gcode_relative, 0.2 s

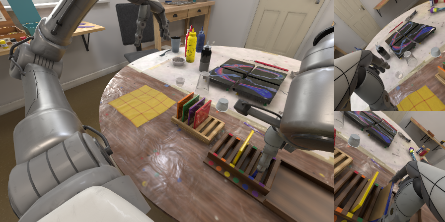R 437 63 96, 0 0 -100, 100 5 0, 58, tips 10 1 134, 17 102 137, 7 48 68, -11 47 60. L 445 507 263, 0 0 -100, -100 0 0, 104, tips 9 10 133, 25 -112 135, 7 -113 135, -11 -113 131. Base. Head 48 40. Camera 110 66 414, 51 56 -65, 74 -67 0

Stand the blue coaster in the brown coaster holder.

T1 G91 G1 X-0.8 Y0.3 Z-2.5 A0.0 B0.0 C0.0 S42.7
